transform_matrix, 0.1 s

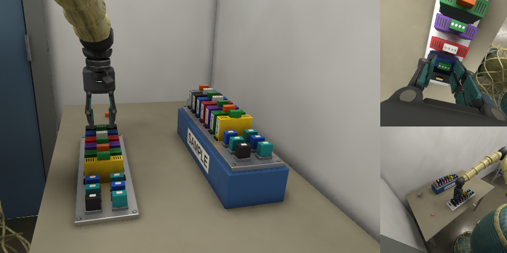R 522 -65 108, 0 0 -100, -100 -3 0, 42. Base. Camera 542 -950 435, 24 90 -37, 97 -24 5
matrix: 0.033 -0.999 0.000 0.522 -0.999 -0.033 -0.001 -0.065 0.001 0.000 -1.000 0.108; gripper: 0.042
base: 0.000 0.000 0.000

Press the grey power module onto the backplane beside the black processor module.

matrix: 0.077 -0.997 0.000 0.533 -0.997 -0.077 -0.001 -0.054 0.001 0.000 -1.000 0.122
